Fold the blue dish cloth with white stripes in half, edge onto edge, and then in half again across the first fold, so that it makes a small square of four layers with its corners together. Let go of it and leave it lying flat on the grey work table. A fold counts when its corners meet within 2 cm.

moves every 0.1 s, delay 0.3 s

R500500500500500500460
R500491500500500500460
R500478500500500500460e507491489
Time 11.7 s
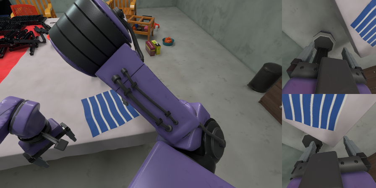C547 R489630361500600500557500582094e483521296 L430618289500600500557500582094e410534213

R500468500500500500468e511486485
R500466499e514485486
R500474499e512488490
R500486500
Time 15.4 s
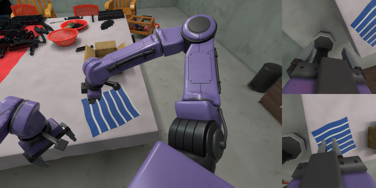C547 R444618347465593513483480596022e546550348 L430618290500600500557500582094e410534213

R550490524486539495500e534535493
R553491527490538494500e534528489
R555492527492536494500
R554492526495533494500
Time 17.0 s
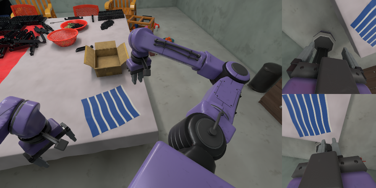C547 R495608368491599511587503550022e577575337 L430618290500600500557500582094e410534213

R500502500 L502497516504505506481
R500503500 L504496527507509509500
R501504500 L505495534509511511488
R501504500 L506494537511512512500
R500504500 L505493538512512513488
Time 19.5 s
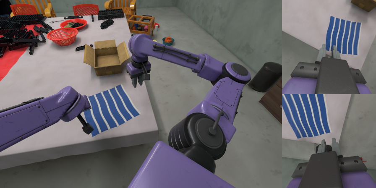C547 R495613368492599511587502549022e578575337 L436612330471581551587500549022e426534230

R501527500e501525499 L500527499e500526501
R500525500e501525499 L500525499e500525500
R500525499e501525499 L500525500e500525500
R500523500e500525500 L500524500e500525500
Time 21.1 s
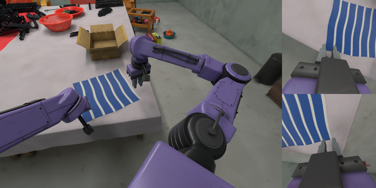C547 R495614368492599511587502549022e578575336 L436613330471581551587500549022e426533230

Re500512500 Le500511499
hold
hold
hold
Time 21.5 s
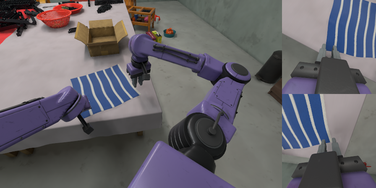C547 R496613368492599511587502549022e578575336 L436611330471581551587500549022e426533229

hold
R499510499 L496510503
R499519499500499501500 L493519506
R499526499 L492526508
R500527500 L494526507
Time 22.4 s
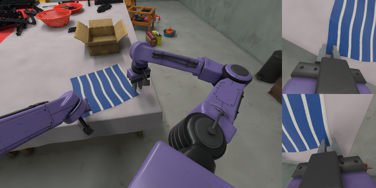C547 R495622368491599511587503549022e579576335 L434621333471581551587500549022e425539233

L500501500
hold
hold
L500501500
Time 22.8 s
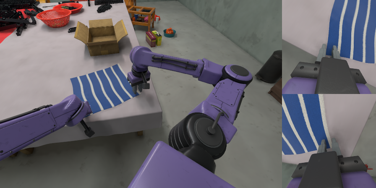C547 R495625368491599511587503550022e580577335 L433623333471581551587500549022e425540234

R500502500 L500502500
R500503500
R500503499 L500503500
R500504499
hold
R499503499 L502503502
R495503497 L505504503
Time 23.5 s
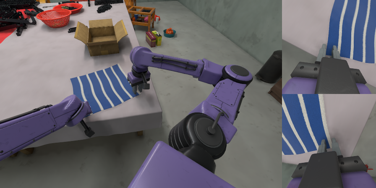C547 R495625368490599511587503549022e580577335 L433623333471581552587500549022e425541234

R493503496500500499490 L507504505499500500478
R493503497500500500490 L507504504
R496503498500500500494 L504503503
R497503499500500500494
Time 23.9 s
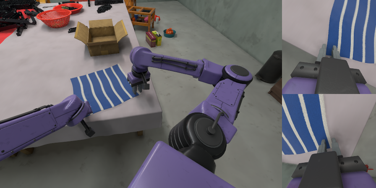C547 R494625368490599511587503549019e579577336 L434623334471581552587500549022e426541235

hold
L501504501
hold
hold
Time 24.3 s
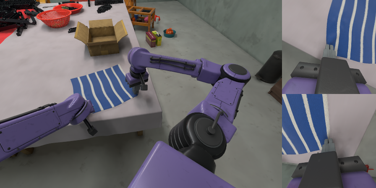C547 R493625367490599511587503549003e578576337 L435623335471581551587500549002e427541236

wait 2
R499491500 L500491501500500500500
R499477498499501500500 L499478500
R496460491500503500500 L495460497502502501500
R494449481500505500500 L490449491504505502500
R491444473500507499500 L486444488505507503500
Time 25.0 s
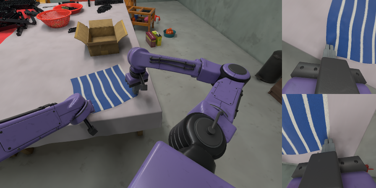C547 R493623367491599511587503549003e578576336 L436622334471581551587500549002e427540234

R489443469500508499500 L483444486506508503500
R488444467500509499500 L482445486507509503500
R488445466500509500500 L482445486507509503500
R488445465499509500500 L481445486507509503500
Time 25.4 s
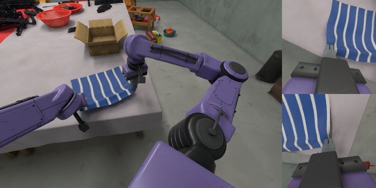C547 R490603359492599512591503542003e574573340 L431602331472577558590500543002e422531224

R488444466499509500500 L482445486507509502500
R489445467499509499500 L482447486507509502500
R489447468500508499500 L483448487507508502500
R490451471500507499500e475459502 L484452488506507502500
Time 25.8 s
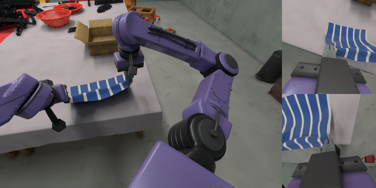C547 R487586348492599512594503533003e565567345 L426585327476571566594500534002e416525210

R491455474500507500500e483457496 L486456489506507502500
R493460478500506500500e490457491 L488460491505506501500
R494464480499506500500e493461489 L490464492504505501500
R496471485e496467488 L492471494503504500500
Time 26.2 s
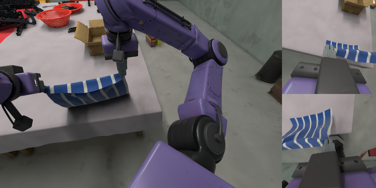C547 R483568337494599513597502524003e556555347 L420567322481565573597500524002e411524199

R497479489500503500500e498475489 L494480495503503500500
R498488494 L496489497502502500500
R499495497500501500500
hold
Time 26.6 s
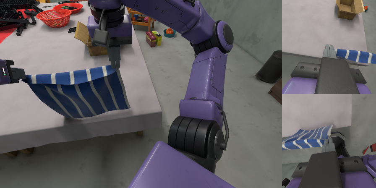C547 R481556331495599513598503518003e554542343 L417555319485561578598500518002e409525194

hold
hold
hold
hold
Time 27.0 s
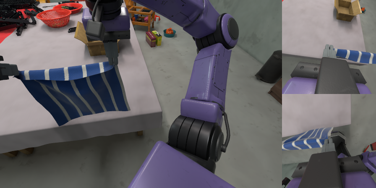C547 R481554330495599513599502517003e554541342 L416553319486560579599500517002e408525193

hold
hold
hold
hold
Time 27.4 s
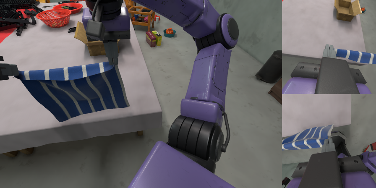C547 R481554330495599513599502517003e554541342 L416553319486560579599500517002e408525193

hold
hold
hold
hold
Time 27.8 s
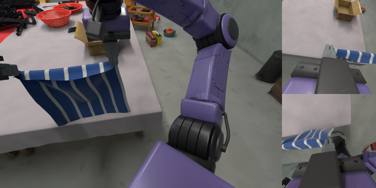C547 R481554330495599513599503517003e554541342 L416553319486560579599500517002e408525193

hold
hold
hold
hold
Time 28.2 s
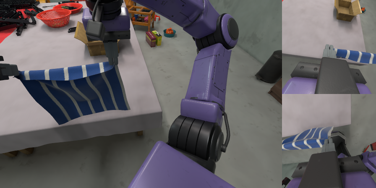C547 R481554330495599513599503517003e554541342 L416553319486560579599500517002e408525193

hold
hold
hold
hold
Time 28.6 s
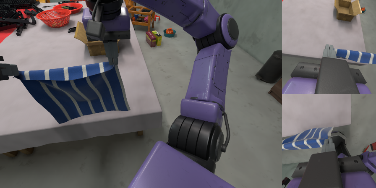C547 R481554330495599513599503517003e554541342 L416553319486560579599500517002e408525193

hold
hold
hold
hold
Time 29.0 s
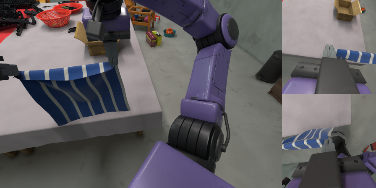C547 R481554330495599513599503517003e554541342 L416553319486560579599500517002e408525193

hold
hold
hold
R498507511 L499506511502500501500
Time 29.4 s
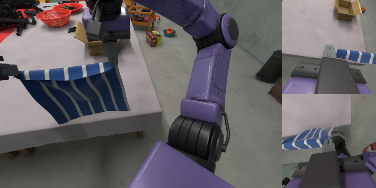C547 R481554330495599513599503517003e554541342 L416553319486560579599500517002e408525193

R496514523e504508503 L497514522505500501500
R494522535e505514505 L494522535508500501500
R493526542 L493525542510500501500
R493528544 L493527544512500502500
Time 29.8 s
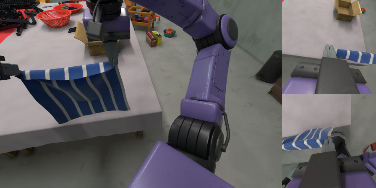C547 R480556333495599513599502517003e554542343 L415555322486559580598500517002e408525196

R493528545 L493527544512501503500
R493528545 L493528544512501502500
R493528546 L493527544512500502500
R492528546 L492528544512500502500
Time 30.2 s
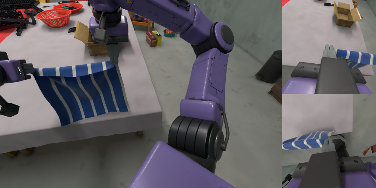C547 R477566350496599512599502517003e555549345 L412565339485547587599500517002e408531206

R492528545 L493527544512500502500
R493528545501500501500 L493528544512500502500
R493529544 L493528543512500502500
R494532540 L494531538511500502500
